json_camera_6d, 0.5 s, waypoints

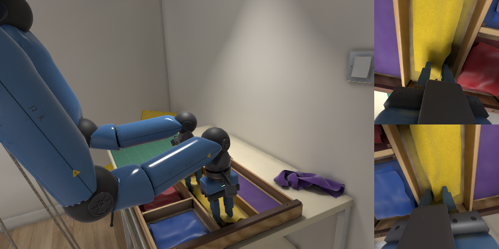R 100 253 717, 13 93 33, 91 -25 34, 30. L 23 203 890, 13 94 33, -91 24 -35, 30. Base. Camera 1286, -7 -95 -31
{"right": {"position": [0.100, 0.253, 0.717], "rotation": [-0.399, -0.255, 0.881, 0.907, -0.248, 0.339], "gripper": 0.030}, "left": {"position": [0.023, 0.203, 0.890], "rotation": [0.405, 0.253, -0.879, -0.906, 0.244, -0.347], "gripper": 0.030}, "base": [0.000, 0.000, 0.000]}

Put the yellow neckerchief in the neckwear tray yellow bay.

{"right": {"position": [0.110, 0.169, 0.695], "rotation": [-0.399, -0.258, 0.880, 0.910, -0.227, 0.346], "gripper": 0.030}, "left": {"position": [0.029, 0.117, 0.873], "rotation": [0.405, 0.254, -0.878, -0.907, 0.232, -0.351], "gripper": 0.030}, "base": [0.000, 0.000, 0.000]}
